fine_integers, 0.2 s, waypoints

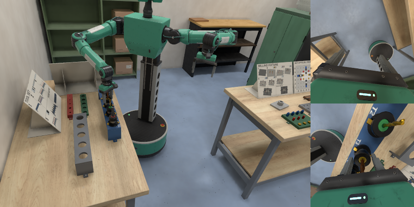R 621 -26 154, -1 0 -100, 98 -19 -1, 57. L 437 548 424, 0 0 -100, 0 -100 0, 110. Base. Camera 1658 649 960, -79 -25 -56, -36 93 9
62064,-2591,15426,-24217,-19894,40,5733,43687,54829,42393,31403,12,-27,11000,0,0,0

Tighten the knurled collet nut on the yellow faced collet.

62132,-2622,15428,-21013,-23257,79,5733,43685,54840,42387,31411,13,-10,11000,-11,-13,1
